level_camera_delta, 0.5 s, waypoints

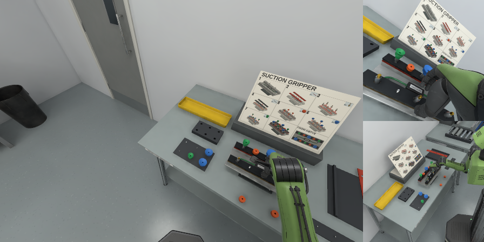R 356 603 265, 2 100 -2, 64 0 76, 44, tips 14 17 125, 24 76 126, 6 76 126, -10 40 66. Base. Camera 1597, 0 74 67, 100 0 0

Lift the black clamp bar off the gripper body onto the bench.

R502543500497487496500t500500500r500500500 B500500500
